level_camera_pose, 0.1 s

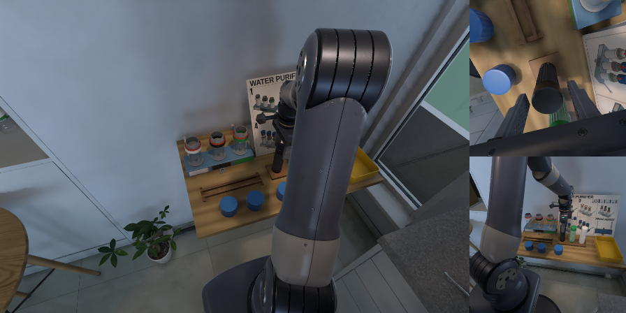R 162 589 531, 0 100 0, -28 0 96, 57. Base. Head -17 50. Camera 719, 0 76 65, 100 0 0
R541647383500600500472500596057 B500500500 E500500

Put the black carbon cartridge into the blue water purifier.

R541647383500600500472500596050
